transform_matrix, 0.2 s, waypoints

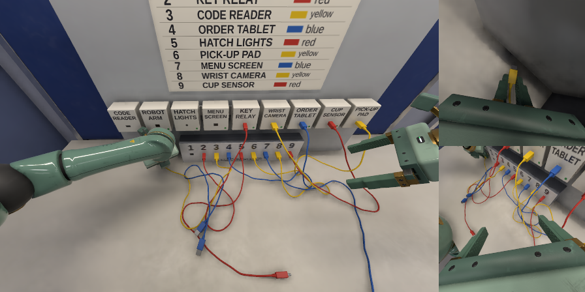R 392 -323 212, 35 54 -77, 83 -55 0, 108. L 601 200 16, 47 28 -84, 51 -86 0, 16. Base. Head -3 44. Camera 172 -5 499, 72 -4 -70, -5 -100 0
right matrix: 0.428 0.832 0.353 0.392 0.636 -0.555 0.536 -0.323 0.642 -0.005 -0.767 0.212; gripper: 0.108
left matrix: 0.722 0.508 0.469 0.601 0.425 -0.862 0.277 0.200 0.545 -0.001 -0.838 0.016; gripper: 0.016
base: 0.000 0.000 0.000
head: -0.053 0.769

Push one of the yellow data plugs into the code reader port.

left matrix: 0.723 0.508 0.468 0.598 0.426 -0.862 0.277 0.199 0.544 -0.001 -0.839 0.018; gripper: 0.001
